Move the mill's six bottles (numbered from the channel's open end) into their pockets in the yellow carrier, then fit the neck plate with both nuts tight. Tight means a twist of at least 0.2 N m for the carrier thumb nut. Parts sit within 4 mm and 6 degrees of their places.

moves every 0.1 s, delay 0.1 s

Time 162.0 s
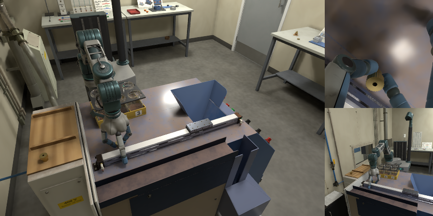C538 R454669402500600499591500541011t500485657i598500655m500515657r396500653e424582465

R500504500
R500503501
R499503501t500504498m500494497r504500502
Rt500501499m500498499r501500501
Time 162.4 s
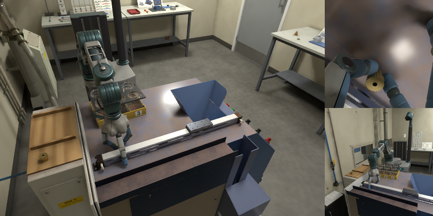C538 R454670402500600499591500541011t500485657i598500655m500515657r397500653e425583465

Rt500499500m500501500r499500500
Rt500497500m500503500r501500500
Rt500495500m500505500r501500500
Rt500483500i512500494m500517500r495500497
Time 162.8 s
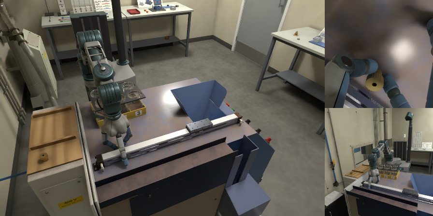C538 R454670402500600499591500541014t500484657i598500655m500516657r394500652e425583465

Rt500481500i518500489m500520500r492500495
R500501500t500483500i515500491m500519500r491500494
Rt500489500i513500491m500513500r486500489
Rt500497501i512500491m500504501
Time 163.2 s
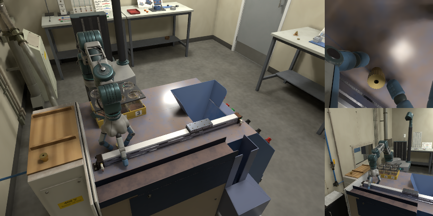C538 R454670402500600500591500541050t500465657i613500647m500534657r387500647e425583464

Rt500502500i507500494m500496500r494500495
Rt500507499i498500501m500489498r502500502
Rt500507498i493500506m500489497r507500506
Rt500505499m500492498r507500506
